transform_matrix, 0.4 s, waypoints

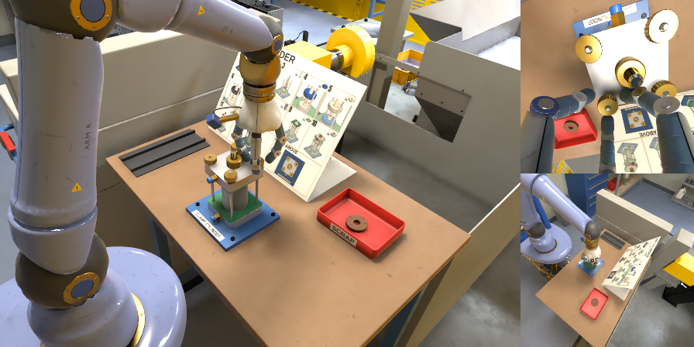R 463 22 163, 0 0 -100, 78 62 0, 36, tips 0 -26 147, 23 13 147, -22 13 147. Base. Camera 1 -407 646, 57 52 -64, 69 -72 3
matrix: -0.620 0.785 0.002 0.463 0.785 0.620 0.002 0.022 0.000 0.003 -1.000 0.163; gripper: 0.036; thumb: 0.000 -0.026 0.147; index: 0.023 0.013 0.147; middle: -0.022 0.013 0.147
base: 0.000 0.000 0.000

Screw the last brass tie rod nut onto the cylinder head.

matrix: -0.626 0.779 0.002 0.464 0.779 0.626 0.001 0.022 0.000 0.002 -1.000 0.163; gripper: 0.026; thumb: 0.000 -0.020 0.147; index: 0.019 0.011 0.147; middle: -0.018 0.010 0.147
